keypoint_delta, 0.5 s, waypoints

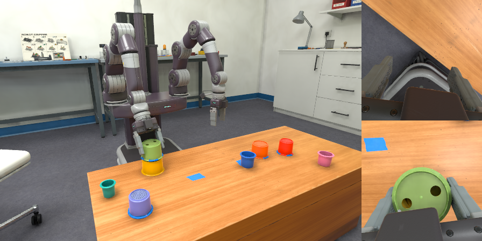R -128 384 817, 28 87 -42, -83 0 -56, 81. L 189 363 1100, 0 100 0, -57 0 -82, 94. Base. Camera 486, -1 31 95, 100 2 0

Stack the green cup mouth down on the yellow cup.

R499503500494499495508499504 L500500500 B500500500
